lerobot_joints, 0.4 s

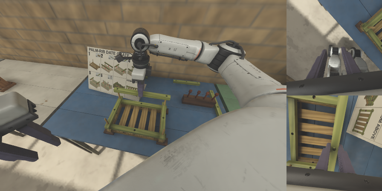R joints 84 44 -77 104 -92 99 8, 455 -198 955, 0 0 -100, 77 -63 0, 21. L joints 109 48 -87 127 -70 96 -85, 327 169 1038, 0 0 -100, 26 -97 0, 42. Torso joints 363. Base. Camera 139 -38 1330, 58 -32 -75, -48 -88 0
{"right_j1.pos": 83.5, "right_j2.pos": 44.0, "right_j3.pos": -76.9, "right_j4.pos": 103.8, "right_j5.pos": -92.4, "right_j6.pos": 99.2, "right_j7.pos": 8.4, "right_grip.pos": 17, "left_j1.pos": 108.5, "left_j2.pos": 48.5, "left_j3.pos": -86.6, "left_j4.pos": 127.4, "left_j5.pos": -69.7, "left_j6.pos": 95.8, "left_j7.pos": -84.8, "left_grip.pos": 33, "t1.pos": 362.8, "forward.pos": 0.0, "left.pos": 0.0, "turn_left.pos": 0.0}

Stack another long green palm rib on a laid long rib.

{"right_j1.pos": 82.4, "right_j2.pos": 44.3, "right_j3.pos": -77.4, "right_j4.pos": 104.0, "right_j5.pos": -93.4, "right_j6.pos": 98.1, "right_j7.pos": 8.2, "right_grip.pos": 0, "left_j1.pos": 108.5, "left_j2.pos": 48.5, "left_j3.pos": -86.6, "left_j4.pos": 127.4, "left_j5.pos": -69.7, "left_j6.pos": 95.8, "left_j7.pos": -84.8, "left_grip.pos": 33, "t1.pos": 362.8, "forward.pos": -0.1, "left.pos": 0.0, "turn_left.pos": 0.0}
